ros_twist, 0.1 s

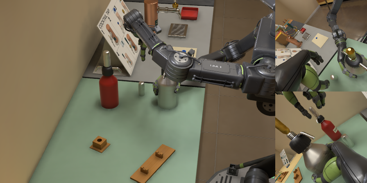R 440 104 89, -12 98 -14, 99 12 1, 66, tips 16 6 124, 21 87 125, 4 87 125, -13 89 122, -28 93 108. L 539 55 220, 2 9 -100, 20 98 9, 56, tips 15 -12 124, 24 -82 125, 7 -83 125, -10 -40 66, -22 -39 59. Base. Camera 25 1679 1226, 27 -77 -57, -95 -31 -2

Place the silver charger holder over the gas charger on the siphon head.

right_twist: {linear: {x: 0.000, y: 0.000, z: 0.000}, angular: {x: 0.00, y: 0.00, z: 0.00}}
right_gripper: {position: 0.051}
right_thumb: {thumb_x: 0.000, thumb_y: 0.000, thumb_z: 0.000}
right_index: {index_x: 0.000, index_y: 0.000, index_z: 0.000}
right_middle: {middle_x: 0.000, middle_y: 0.000, middle_z: 0.000}
right_ring: {ring_x: 0.000, ring_y: 0.000, ring_z: 0.000}
right_little: {little_x: 0.000, little_y: 0.000, little_z: 0.000}
left_twist: {linear: {x: 0.052, y: -0.022, z: -0.240}, angular: {x: 0.13, y: -0.04, z: -0.33}}
left_gripper: {position: 0.056}
left_thumb: {thumb_x: 0.000, thumb_y: 0.000, thumb_z: 0.000}
left_index: {index_x: 0.000, index_y: 0.000, index_z: 0.000}
left_middle: {middle_x: 0.000, middle_y: 0.000, middle_z: 0.000}
left_ring: {ring_x: 0.000, ring_y: 0.000, ring_z: 0.000}
left_little: {little_x: 0.000, little_y: 0.000, little_z: 0.000}
cmd_vel: {linear: {x: 0.000, y: 0.000}, angular: {z: 0.00}}
